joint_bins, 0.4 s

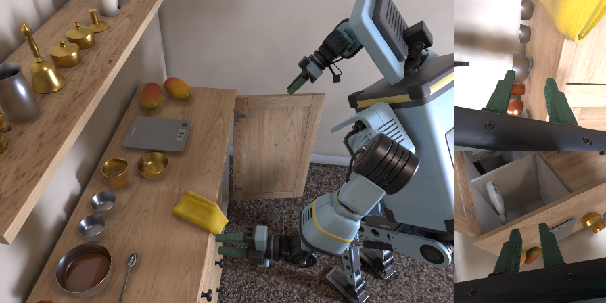R joints 139 -2 -76 98 -102 69 -115, 438 208 949, 28 59 -76, -69 67 27, 24. L joints 73 142 -115 121 110 60 87, 144 738 851, 71 69 -14, -19 -1 -98, 40. Torso joints 230. Camera -258 1027 1687, 56 -43 -71, -61 -79 0

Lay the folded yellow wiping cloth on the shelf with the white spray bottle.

128 128 128 128 128 128 128 57 116 108 113 126 89 163 146 94 128
